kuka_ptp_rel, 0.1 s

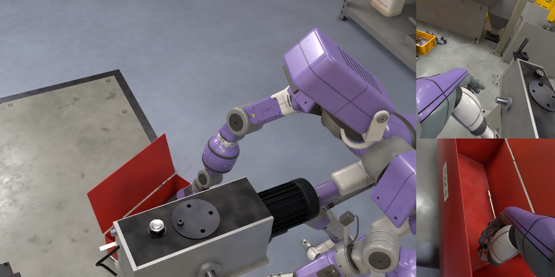R joints 79 42 -110 42 4 -17 113, 429 -458 71, -26 -14 -96, 92 -33 -21, 7, tips 15 36 124, 24 59 125, 6 57 125, -10 43 56. L joints 59 71 11 144 80 -75 96, 489 177 676, 7 -74 -67, -91 -33 27, 96, tips 15 12 123, 21 -106 124, 4 -106 125, -13 -107 122. Torso joints 4. Camera 959 648 1690, -33 -62 -71, -90 43 4

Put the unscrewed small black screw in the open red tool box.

R: PTP_REL {A1 -0.84, A2 -3.25, A3 -1.55, A4 -6.32, A5 2.67, A6 2.51, A7 -0.49}
R: GRIP(0.0)
